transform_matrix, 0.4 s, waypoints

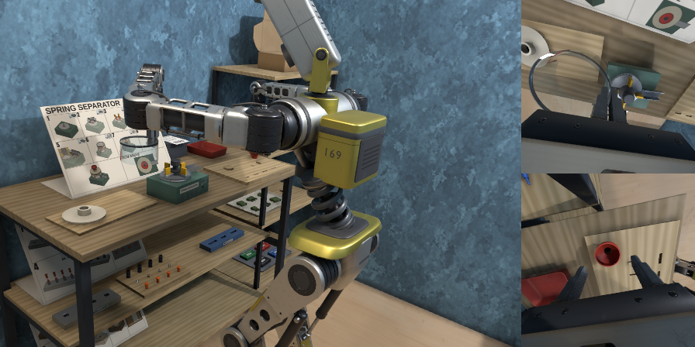R 565 -427 103, 0 0 -100, -100 -7 0, 79. L 531 140 185, 0 0 -100, 6 -100 0, 4. Base. Camera -536 1004 573, 56 -76 -33, -79 -61 8
right matrix: 0.069 -0.998 -0.002 0.565 -0.998 -0.069 0.002 -0.427 -0.002 0.002 -1.000 0.103; gripper: 0.079
left matrix: 0.998 0.058 -0.001 0.531 0.058 -0.998 -0.004 0.140 -0.001 0.004 -1.000 0.185; gripper: 0.004
base: 0.000 0.000 0.000

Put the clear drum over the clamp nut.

left matrix: 0.921 -0.390 0.000 0.499 -0.390 -0.921 0.003 0.112 -0.001 -0.003 -1.000 0.186; gripper: 0.000
